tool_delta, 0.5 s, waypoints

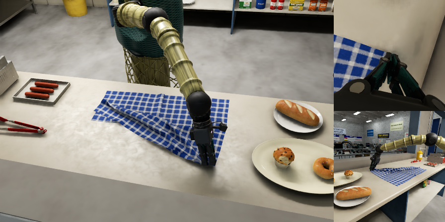R 99 906 737, 14 93 -34, -28 -30 -91, 3. Camera 940, -4 66 75, 100 6 0

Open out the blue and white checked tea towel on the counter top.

R504520491498501500528
